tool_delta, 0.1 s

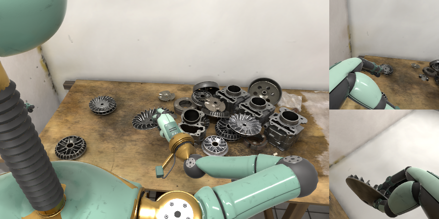R -29 506 564, -31 57 76, -27 -82 50, 4, tips 13 30 104, 21 44 104, 5 49 105. L -361 434 502, 75 63 20, 26 -1 -97, 81, tips 13 10 103, 18 -89 104, 3 -89 105. Camera 721, -1 63 78, 100 2 0

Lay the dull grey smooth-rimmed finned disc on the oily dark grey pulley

R541517525500504498496t504522491i496488494m500491496 L500500500500500500500
